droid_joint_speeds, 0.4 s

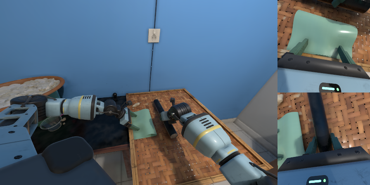R joints 100 -11 -75 47 -124 58 12, 648 157 49, 37 38 -85, 71 -71 -1, 44. L joints 80 74 -73 111 -99 31 -13, 521 304 35, 49 -49 -72, -70 -71 0, 100. Torso joints 358. Camera 202 51 539, 68 49 -55, 59 -81 0

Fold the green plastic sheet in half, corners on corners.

[-0.02, 0.00, 0.02, -0.15, 0.06, -0.08, -0.16, 0.69, 0.00, 0.00, 0.00, 0.00, 0.00, 0.00, 0.00, 0.09, 0.000]
